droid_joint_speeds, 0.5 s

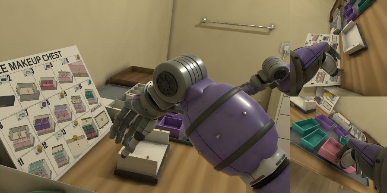R joints 27 56 7 133 43 -82 33, 439 -314 47, 0 -1 -100, 100 -4 0, 0, tips 15 40 123, 24 53 125, 5 53 125, -10 42 56. L joints 86 29 -23 82 56 -80 -52, 674 206 128, 39 18 -90, -42 91 0, 36, tips 15 -21 124, 21 -73 125, 4 -72 125, -13 -72 121. Torso joints 332. Base. Camera 500 728 426, 24 -92 -32, -95 -28 9

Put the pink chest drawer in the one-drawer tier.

[0.13, 0.08, 0.04, 0.04, 0.15, -0.13, 0.04, 1.00, 0.001, -0.002, 0.003, -0.002, -0.001, -0.003, 0.000, 0.000, 0.000, 0.000, 0.000, 0.000, 0.00, 0.00, 0.00, 0.00, 0.00, 0.00, 0.00, 0.62, 0.000, 0.000, 0.000, 0.000, 0.000, 0.000, 0.000, 0.000, 0.000, 0.000, 0.000, 0.000, 0.000, 0.000, 0.000, 0.000]
